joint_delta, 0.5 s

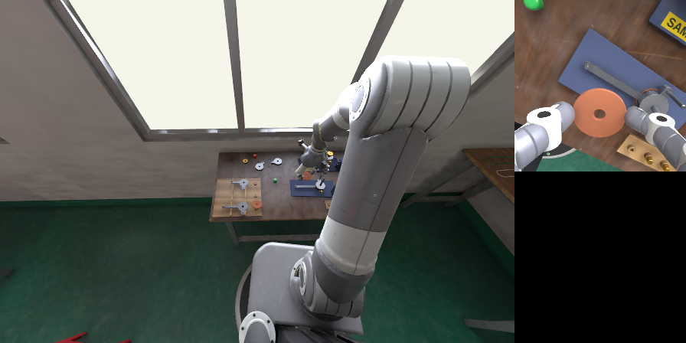R joints 1 23 -3 118 -9 46 38, 525 -31 907, 0 0 -100, 56 -83 0, 47, tips 0 -37 176, 30 96 176, 0 34 178, -30 96 176. Torso joints 735. Base. Camera 13 164 1595, 59 6 -81, 10 -100 0

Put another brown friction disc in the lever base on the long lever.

R594545478439513524399485t500509498i500500500m500490498r500500500 B500500500
